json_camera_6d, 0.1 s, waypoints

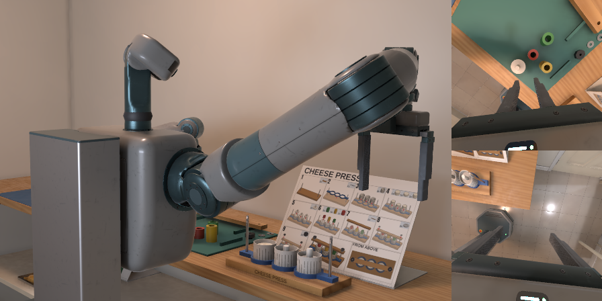R 348 81 1337, -1 99 14, 70 11 -71, 128. L -113 188 2047, -1 99 13, 99 -1 11, 40. Base. Camera 592, 1 -99 -14
{"right": {"position": [0.348, 0.081, 1.337], "rotation": [0.718, -0.087, 0.690, 0.696, 0.109, -0.710], "gripper": 0.128}, "left": {"position": [-0.113, 0.188, 2.047], "rotation": [-0.112, -0.134, 0.985, 0.994, -0.007, 0.112], "gripper": 0.040}, "base": [0.000, 0.000, 0.000]}

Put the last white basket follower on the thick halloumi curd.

{"right": {"position": [0.348, 0.081, 1.337], "rotation": [0.718, -0.088, 0.690, 0.696, 0.108, -0.710], "gripper": 0.128}, "left": {"position": [-0.144, 0.220, 2.082], "rotation": [-0.111, -0.143, 0.984, 0.994, -0.004, 0.111], "gripper": 0.040}, "base": [0.000, 0.000, 0.000]}
